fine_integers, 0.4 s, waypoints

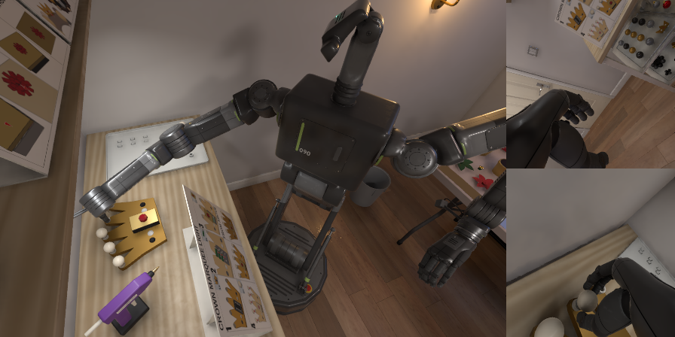R 491 -587 60, 0 -1 -100, -27 -96 1, 33, tips 15 22 125, 24 70 126, 6 71 125, -9 42 56, -22 42 51. L 114 435 162, 35 27 -89, -77 63 -11, 60, tips 15 -9 124, 21 -84 125, 4 -84 125, -12 -85 122, -27 -84 111. Base. Camera 632 90 896, -58 -31 -75, -53 85 5
49055,-58722,5990,31046,-4192,66,3317,1475,2235,12461,2423,7034,12570,579,7069,12530,-943,4196,5631,-2177,4152,5124,11436,43458,16165,-11808,24115,1246,6006,1535,-930,12436,2098,-8447,12544,413,-8424,12513,-1241,-8513,12160,-2662,-8356,11069,0,0,0

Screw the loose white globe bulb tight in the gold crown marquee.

49028,-58643,5895,30388,7864,14,3871,1482,1946,12460,2421,7380,12572,578,7221,12524,-1011,4048,6383,-2079,3994,5671,11377,43409,16200,-11808,24101,1245,5918,1545,-901,12437,2100,-8366,12567,409,-8404,12485,-1244,-8581,12159,-2751,-8684,10918,-33,-79,3
